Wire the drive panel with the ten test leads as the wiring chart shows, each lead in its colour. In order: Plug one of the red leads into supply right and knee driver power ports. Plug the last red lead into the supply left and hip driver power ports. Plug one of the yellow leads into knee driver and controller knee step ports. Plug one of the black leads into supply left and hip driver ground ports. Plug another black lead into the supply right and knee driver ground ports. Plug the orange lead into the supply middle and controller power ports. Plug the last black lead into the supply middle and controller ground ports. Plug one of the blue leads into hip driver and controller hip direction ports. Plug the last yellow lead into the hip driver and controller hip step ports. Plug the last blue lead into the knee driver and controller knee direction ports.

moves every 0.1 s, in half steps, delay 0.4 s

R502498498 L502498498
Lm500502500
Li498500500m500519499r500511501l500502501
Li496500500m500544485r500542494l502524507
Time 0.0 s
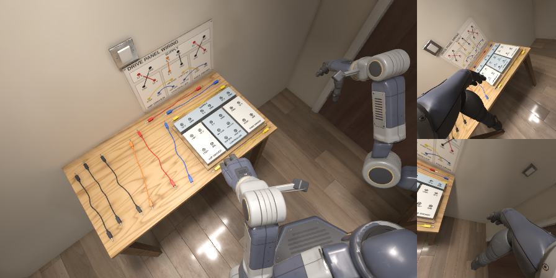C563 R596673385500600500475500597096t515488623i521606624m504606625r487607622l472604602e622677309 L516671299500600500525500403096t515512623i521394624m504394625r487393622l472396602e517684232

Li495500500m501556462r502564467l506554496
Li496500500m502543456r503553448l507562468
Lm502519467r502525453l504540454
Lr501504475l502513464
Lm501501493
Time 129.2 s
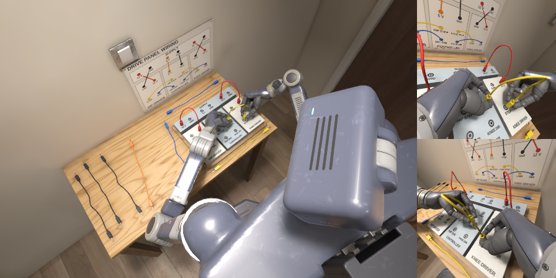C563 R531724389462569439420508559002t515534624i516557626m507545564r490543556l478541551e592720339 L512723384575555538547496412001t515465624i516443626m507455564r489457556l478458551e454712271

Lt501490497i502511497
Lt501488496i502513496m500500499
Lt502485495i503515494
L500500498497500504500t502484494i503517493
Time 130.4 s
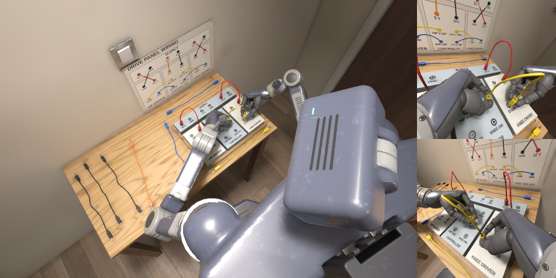C563 R531724389462569439420508559002t515534624i516557626m507545563r490543556l478541551e592720339 L512724384568565533547496412001t515465624i516443626m507455563r489457556l478458551e453710275

hold
L500500498
Rt500509497i501490497
Rt501514495i503485494m500500501r500500501 Lt501489496i502511496r500500501l501501501
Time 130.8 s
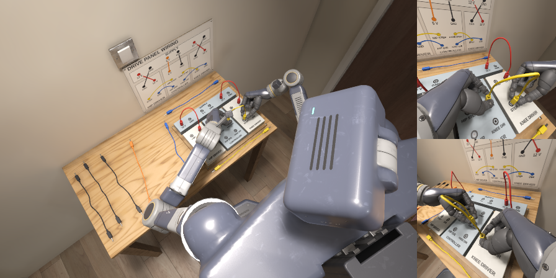C563 R531724389462569439420508559002t515534624i516557626m507545563r490543556l478541551e592720339 L512724384561574530547496412002t515466625i516443626m507455563r489457556l478458551e451708281

Rt501519493i503480492 Lt502482494i503517493
Ri504480491 Lt502478492i504521491
R500502498t502520493m500500499r500500499 L500502498r500500499
R500506498 L500506498m500500499l500499499
R501512496t502520492 L499514496t502476491i504522490
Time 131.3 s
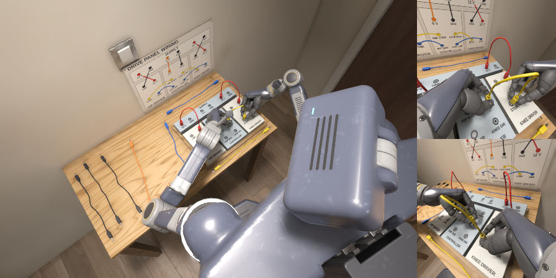C563 R531724389462569439420508559001t515535624i516557626m507545563r490543556l478541551e592720339 L512724384561574530547496412002t515466625i516443626m507455564r489457556l478458551e451708282

R499518496 L499522496t503472488i505526487
R499524496t507524490i498478489 L499526496t504468485i506530484e499504492
R499524494t508527488i498473486 L497528495t504465482i506534481
R499526494t509530485i501468482 L497530495t504462479i507537477
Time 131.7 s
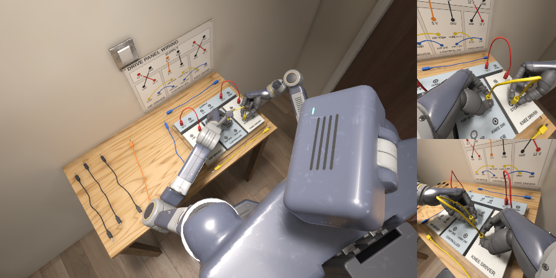C563 R531724389462569439420508559000t515535624i522555626m507545563r490543556l478542551e592720339 L512724384561574530547496412001t515465624i516444626m507455564r490457557l478459552e452708281

R499520496t508533482i506464479 L499530494t504459476i508541473
Rt507537479i508461476 Lt505460477
Rt505539477i509460474
Rt505538478 Li509542472
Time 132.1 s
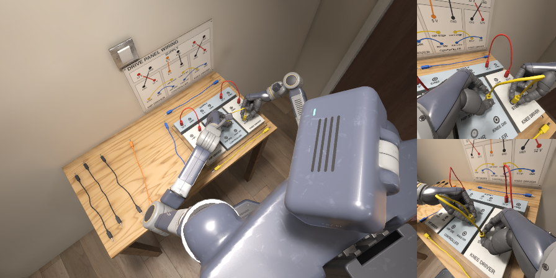C563 R531728389461569439420508559000t514537623i518557626m507545563r490543556l478541551e592720337 L512727383561573531547497412000t517464624i517444626m507455563r490457556l478458551e452709280

hold
Rt504535480i508462477
R501504496t503529486i506468483
R498498498t502521491i504476489
